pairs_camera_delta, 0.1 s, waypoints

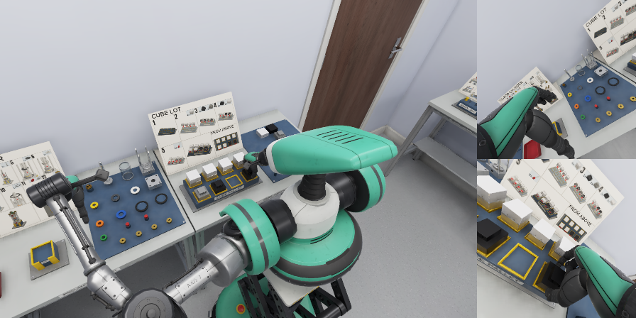R 50 58 1261, -6 68 73, -51 -65 57, 28, tips 15 17 124, 15 76 125, 7 45 63, -10 43 56, -22 42 51. L -449 128 787, -6 69 72, 50 64 -58, 96, tips 15 12 123, 21 -106 124, 4 -106 125, -13 -107 122, -28 -104 102. Base. Camera 1017, 6 -69 -72

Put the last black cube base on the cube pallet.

R: position x=+0 y=+3 z=+3 rotation rx=+0.1 ry=-0.2 rz=-0.6 grip=-15 thumb thumb_x=+2 thumb_y=+22 thumb_z=-4 index index_x=+2 index_y=-22 index_z=-5 middle middle_x=+0 middle_y=+0 middle_z=+0 ring ring_x=+0 ring_y=+0 ring_z=+0 little little_x=+1 little_y=-1 little_z=+1 | L: position x=+0 y=+0 z=+0 rotation rx=+0.4 ry=-0.3 rz=-0.2 | base forward=+0 left=+1 turn_left=+0.0
